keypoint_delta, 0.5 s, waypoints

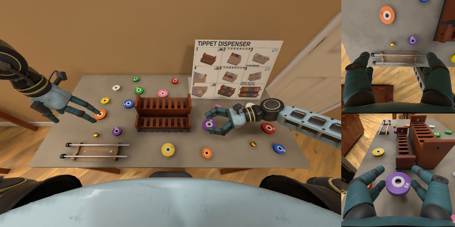R 178 458 235, -88 47 0, 0 1 100, 54, tips 19 -35 131, 19 35 131, -19 36 132, -19 -36 131. L -340 352 209, 0 100 0, 100 0 0, 112, tips 19 66 131, 19 -66 131, -19 -66 131, -19 66 131. Base. Head 0 58. Camera 543, 0 85 53, 100 0 0

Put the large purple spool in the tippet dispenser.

R417380539598599497598598506t500500500i500500500m500497499r500504500 L500500500500500500500500500 B500500500
